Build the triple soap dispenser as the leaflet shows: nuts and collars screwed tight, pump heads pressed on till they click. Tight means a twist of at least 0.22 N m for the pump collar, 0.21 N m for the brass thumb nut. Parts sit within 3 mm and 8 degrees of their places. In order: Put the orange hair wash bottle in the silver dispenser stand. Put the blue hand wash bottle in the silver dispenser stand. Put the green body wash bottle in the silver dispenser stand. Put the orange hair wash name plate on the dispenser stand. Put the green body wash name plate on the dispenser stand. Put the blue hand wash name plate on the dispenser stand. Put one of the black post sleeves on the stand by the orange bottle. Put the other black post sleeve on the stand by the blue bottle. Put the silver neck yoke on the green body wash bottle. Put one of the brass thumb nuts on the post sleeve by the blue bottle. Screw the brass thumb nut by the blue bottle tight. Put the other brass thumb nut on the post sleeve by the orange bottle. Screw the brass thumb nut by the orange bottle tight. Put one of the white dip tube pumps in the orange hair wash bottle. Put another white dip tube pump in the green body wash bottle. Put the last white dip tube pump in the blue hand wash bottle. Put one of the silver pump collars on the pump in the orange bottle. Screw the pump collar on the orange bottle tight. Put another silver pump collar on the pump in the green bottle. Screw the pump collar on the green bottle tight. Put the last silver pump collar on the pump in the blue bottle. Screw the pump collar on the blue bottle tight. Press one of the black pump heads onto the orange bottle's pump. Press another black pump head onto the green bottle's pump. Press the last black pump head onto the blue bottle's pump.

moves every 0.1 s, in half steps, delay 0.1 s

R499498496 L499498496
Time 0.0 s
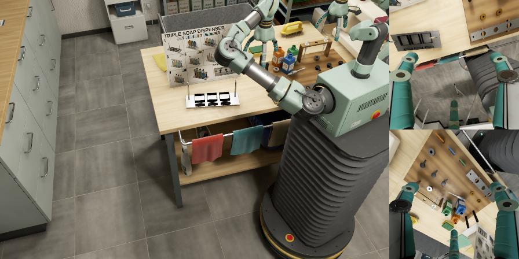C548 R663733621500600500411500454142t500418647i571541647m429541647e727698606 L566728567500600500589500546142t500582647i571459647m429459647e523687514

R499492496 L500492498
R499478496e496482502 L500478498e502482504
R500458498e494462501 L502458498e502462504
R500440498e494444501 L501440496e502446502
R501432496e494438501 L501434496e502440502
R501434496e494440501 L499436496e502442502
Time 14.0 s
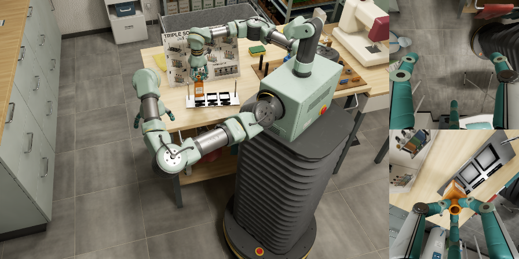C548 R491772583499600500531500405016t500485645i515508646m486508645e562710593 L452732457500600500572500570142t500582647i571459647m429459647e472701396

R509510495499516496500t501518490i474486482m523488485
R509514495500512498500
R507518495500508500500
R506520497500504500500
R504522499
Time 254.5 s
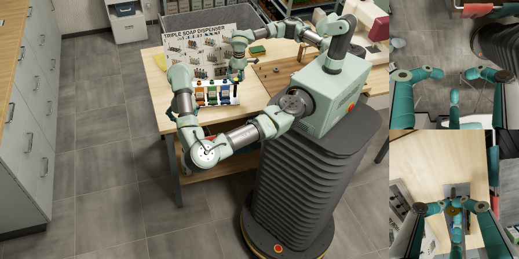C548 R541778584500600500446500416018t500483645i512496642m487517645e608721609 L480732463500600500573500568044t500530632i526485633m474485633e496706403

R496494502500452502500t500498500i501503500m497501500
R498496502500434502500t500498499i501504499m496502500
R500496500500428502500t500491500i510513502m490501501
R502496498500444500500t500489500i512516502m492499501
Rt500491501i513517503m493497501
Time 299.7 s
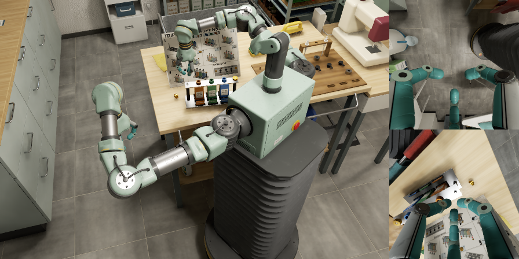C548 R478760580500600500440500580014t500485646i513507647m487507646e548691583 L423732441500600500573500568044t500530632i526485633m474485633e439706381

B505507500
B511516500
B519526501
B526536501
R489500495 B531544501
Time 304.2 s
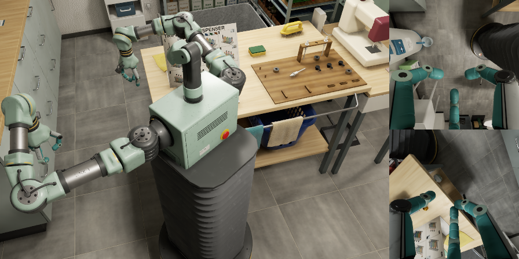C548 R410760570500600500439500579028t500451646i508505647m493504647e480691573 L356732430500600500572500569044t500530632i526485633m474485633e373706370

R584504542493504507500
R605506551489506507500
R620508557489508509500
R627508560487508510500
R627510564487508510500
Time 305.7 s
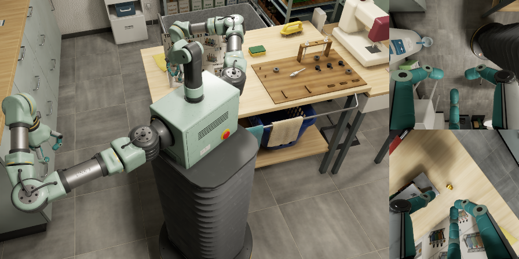C548 R460778595486598483447507584028t500451646i508504647m493504647e536706588 L356732430500600500572500569044t500530632i526485633m474485633e373706370

hold
hold
hold
hold
hold
R499518496
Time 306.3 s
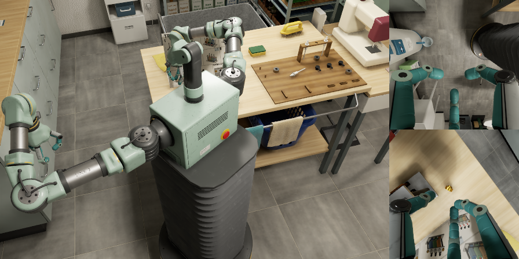C548 R460782595486598483447507584028t500451646i508504647m493504647e535708588 L356732430500600500572500569044t500530632i526485633m474485633e373706370

R497538494
R495556491
R495562491
R495566489
R495566489
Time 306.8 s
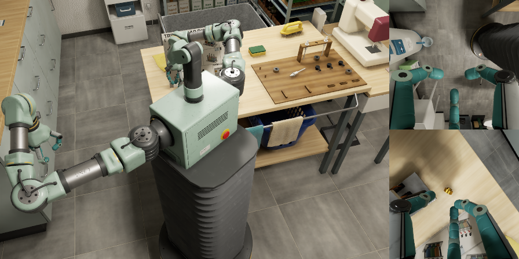C548 R459789594486598483447507584028t500451646i508504647m493504647e533711588 L356732430500600500572500569044t500530632i526485633m474485633e373706370

R496560488
R499550490
R499542494
R499536496
R500534498
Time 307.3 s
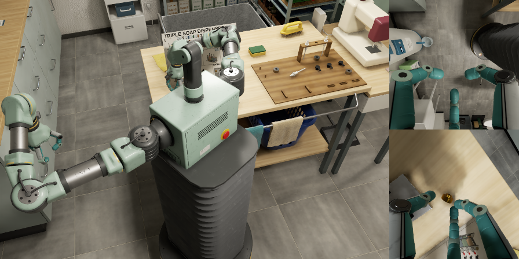C548 R458800592486598483447507584028t500451646i508504647m493504647e531718588 L356732430500600500572500569044t500530632i526485633m474485633e373706370

R500532500
hold
R502512500
hold
hold
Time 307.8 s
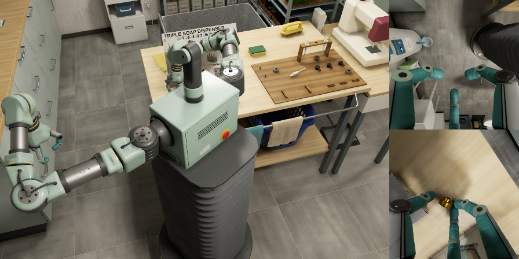C548 R457806592486598483447507584028t500451646i508504647m493504647e529721588 L356732430500600500572500569044t500530632i526485633m474485633e373706370

hold
hold
Rt500508501
Rt500504503
Rt500504503
Rt500505502
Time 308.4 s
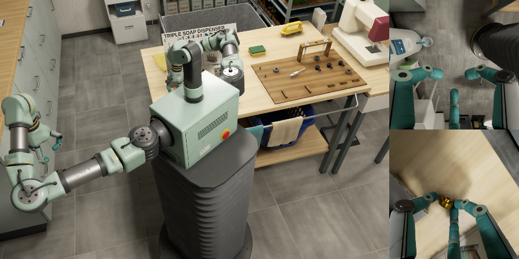C548 R457807592486598483447507584025t500456648i508504647m493504647e529721588 L356732430500600500572500569044t500530632i526485633m474485633e373706370

Rt500509501
Rt500510500
Rt500510500
Rt500510499
Rt500512498
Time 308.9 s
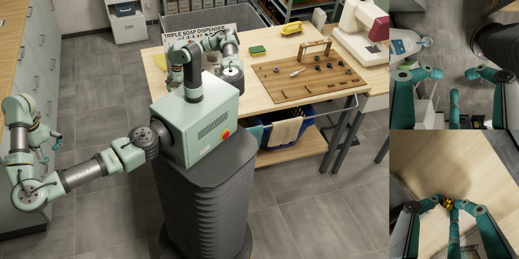C548 R457807592486598483447507584019t500466650i508505647m493505647e529721588 L356732430500600500572500569044t500530632i526485633m474485633e373706370

Rt500513497i499498499m501498499
Rt500511497i498496499m501496499
Ri497494497m501493498
Ri496491496m502491497
Ri496490496m503490497
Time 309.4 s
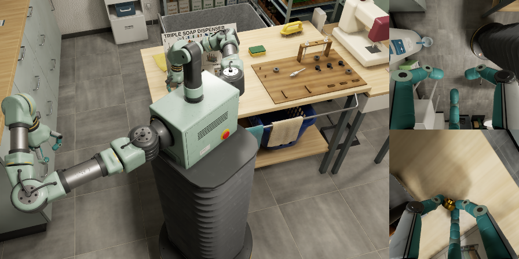C548 R457807592486598483447507584017t500470650i507506647m493507647e529721588 L356732430500600500572500569044t500530632i526485633m474485633e373706370

R502496498500500498500
R499484492501502494500
R494472483502504488500
R487470465508510471500
R483476448514514454500
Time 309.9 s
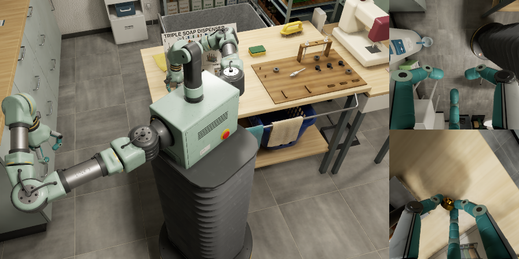C548 R457804591490598484448508585017t500468650i507504647m492504647e528720588 L356732430500600500572500569044t500530632i526485633m474485633e373706370

R480482436520518439500
R479486430526520432500
R485490429531522427500
R493498430535524425500
R506506435538522422500
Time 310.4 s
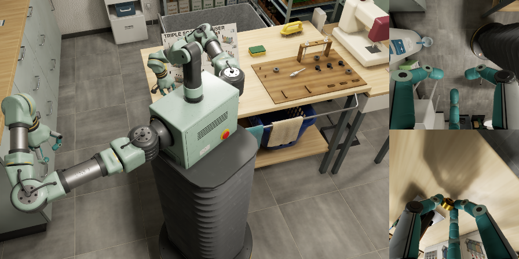C548 R454802579529596497464514592017t500468650i507504647m492504647e503713585 L356732430500600500572500569044t500530632i526485633m474485633e373706370

R514512440541522424500
R517514445539518430500
R516512456535514443500e387550420
R510506468523508463500
R508502483
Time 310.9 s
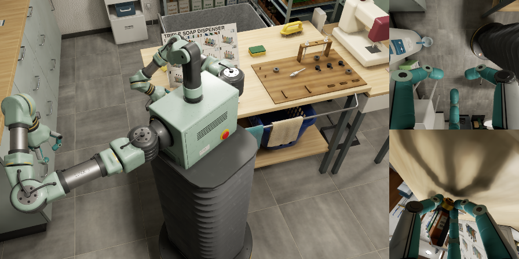C548 R457804569570570512481502598017t500468650i507504647m492504647e472717570 L356732430500600500572500569044t500530632i526485633m474485633e373706370

R505498493505502491500
hold
hold
hold
R502504498500500498500
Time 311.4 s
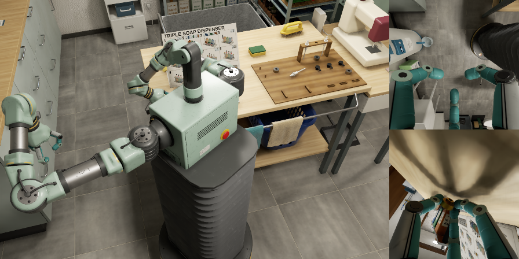C548 R458804567574566513482500598017t500468650i507504647m492504647e468720567 L356732430500600500572500569044t500530632i526485633m474485633e373706370

R502508498e493524493
R502514498501500496500e493530489
R502514498501500496500e493530489
R504510499501500496500e491526489
Ri501500500e495514493
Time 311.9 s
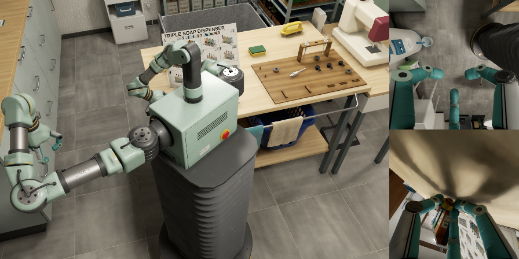C548 R458806567576564514483500598016t500468650i506504646m492504647e467723566 L356732430500600500572500569044t500530632i526485633m474485633e373706370

hold
R506502499m505493496
Ri502498500
Rm506493496
Rt500492499i504502500m498501500
Rm496502500
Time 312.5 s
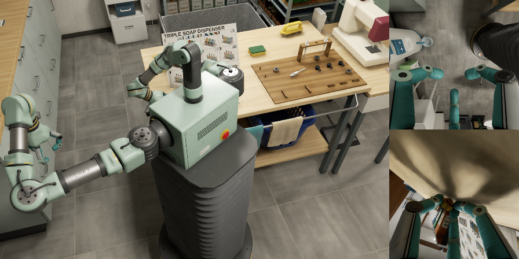C548 R457806567576563514483499598017t500468650i505505646m491504648e467724565 L356732430500600500572500569044t500530632i526485633m474485633e373706370

Ri504502500
Rt500491500i504502500m498502500
Rt500490500m501500501
Rt500489500i506503502m502499500
Rt500494500i508504504
